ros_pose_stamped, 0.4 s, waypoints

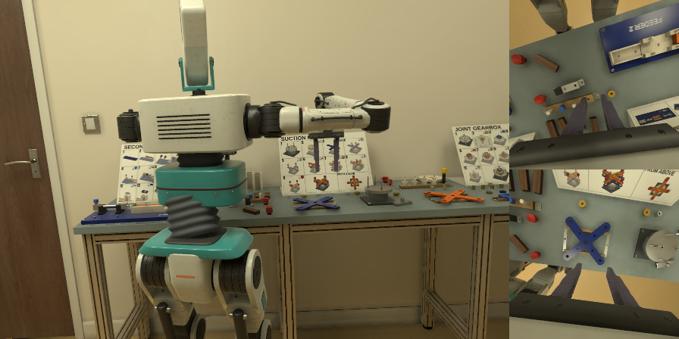R 369 -384 168, 0 0 -100, 23 -97 0, 60. L 406 59 106, -1 0 -100, -9 100 0, 34. Base. Camera -1052 -458 434, 95 24 -18, 24 -97 -5
right_pose: {position: {x: 0.3690, y: -0.3838, z: 0.1678}, orientation: {x: 0.993, y: 0.114, z: -0.001, w: 0.001}}
right_gripper: {position: 0.0602}
left_pose: {position: {x: 0.4055, y: 0.0589, z: 0.1055}, orientation: {x: 0.047, y: -0.999, z: -0.001, w: 0.003}}
left_gripper: {position: 0.0336}
base: {forward: 0.0000, left: 0.0000, turn_left: 0.000}

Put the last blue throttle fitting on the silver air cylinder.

right_pose: {position: {x: 0.3688, y: -0.3830, z: 0.1683}, orientation: {x: 0.994, y: 0.109, z: 0.000, w: 0.001}}
left_pose: {position: {x: 0.4407, y: -0.0262, z: 0.0982}, orientation: {x: 0.098, y: -0.995, z: 0.000, w: 0.001}}
base: {forward: 0.0000, left: 0.0001, turn_left: 0.000}
